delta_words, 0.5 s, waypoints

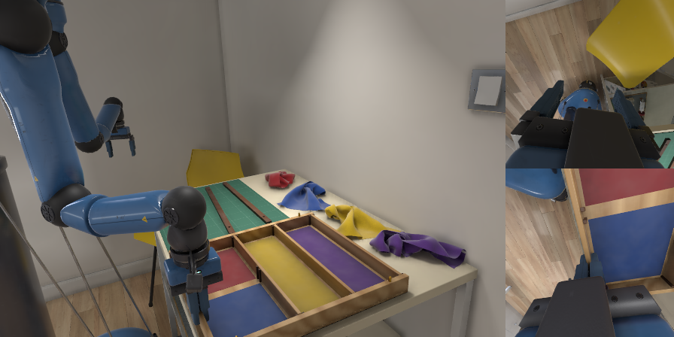R -132 458 540, 0 100 0, 91 -1 41, 7. L -633 381 1535, 0 100 1, 100 0 2, 94. Base. Camera 1286, -2 31 95, 100 7 0

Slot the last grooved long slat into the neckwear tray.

R down 10 tipaway 0 close 7 L right 0 B500500500
